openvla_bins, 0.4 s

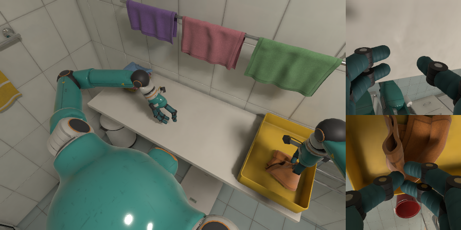R 427 171 678, 14 54 83, 56 -73 39, 0, tips 0 -8 144, 12 9 146, -12 4 144. L -14 19 887, 48 67 57, 78 -3 -62, 30, tips 0 24 146, 12 -23 147, -12 -23 147. Base. Camera 1667, -2 -61 -79

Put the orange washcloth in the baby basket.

120 138 119 134 131 126 1 128 129 128 128 128 128 128 127 128 128 128 128 128 128 128 60 128 128 128 128 128 128 128 128 128 128 128 128
